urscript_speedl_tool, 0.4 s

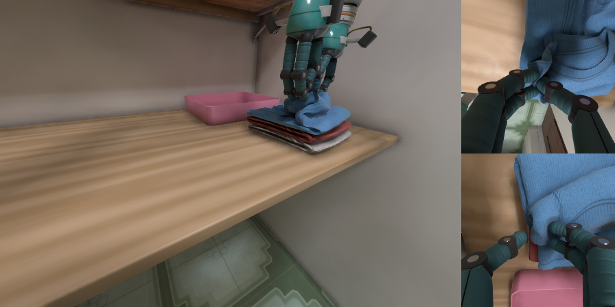R 234 57 457, -10 99 -5, -77 -11 -63, 27, tips 0 -23 146, 12 22 147, -12 21 146. L 140 39 333, 11 99 9, 75 -14 64, 0, tips 0 6 147, 12 -7 148, -12 -5 147. Base. Head 2 28. Camera 953, 0 47 88, 100 0 0

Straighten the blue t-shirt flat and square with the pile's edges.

speedl(in_tool([0.000, 0.000, 0.000, 0.00, 0.00, 0.00]), a=5) # right
rq_move(231) # right
set_thumb([0.000, 0.016, 0.000]) # right
set_index([0.000, -0.015, 0.000]) # right
set_middle([0.000, -0.012, 0.000]) # right
speedl(in_tool([0.000, 0.000, 0.000, 0.00, 0.00, 0.00]), a=5) # left
rq_move(255) # left
set_thumb([0.000, 0.000, 0.000]) # left
set_index([0.000, 0.000, 0.000]) # left
set_middle([0.000, 0.000, 0.000]) # left
set_base([0.000, 0.000, 0.000])
set_head([0.00, 0.00])
